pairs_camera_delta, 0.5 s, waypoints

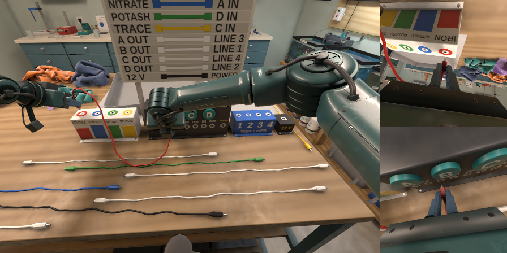R -74 21 593, -3 36 93, 100 -4 4, 12. L -400 -80 579, 16 3 99, -98 -13 16, 12. Base. Camera 1296, 0 -78 -62

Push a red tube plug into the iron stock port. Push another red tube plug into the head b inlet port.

R: position x=+1 y=-3 z=+3 rotation rx=+0.0 ry=+0.1 rz=+0.1 grip=-12 | L: position x=+2 y=+7 z=+2 rotation rx=+0.0 ry=+0.0 rz=+0.1 grip=-12 | base forward=+0 left=+0 turn_left=+0.0
